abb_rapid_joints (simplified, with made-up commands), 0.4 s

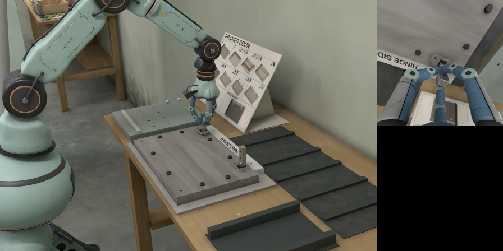R joints 3 34 88 1 54 -88, 516 -31 66, -8 1 -100, 11 99 0, 10, tips 0 -9 145, 12 7 146, -13 8 145. Torso joints 255. Base. Camera -71 -1340 699, 34 84 -41, 92 -40 -5
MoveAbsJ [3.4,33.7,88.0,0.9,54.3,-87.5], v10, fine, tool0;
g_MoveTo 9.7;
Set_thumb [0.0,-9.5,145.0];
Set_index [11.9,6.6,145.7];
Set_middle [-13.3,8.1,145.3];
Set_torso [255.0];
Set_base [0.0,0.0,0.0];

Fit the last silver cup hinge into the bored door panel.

MoveAbsJ [3.4,34.0,88.1,0.9,53.9,-87.5], v10, fine, tool0;
g_MoveTo 0.0;
Set_thumb [-1.0,-7.2,143.9];
Set_index [-8.1,2.6,134.8];
Set_middle [5.6,3.8,135.2];
Set_base [0.0,-0.1,0.0];
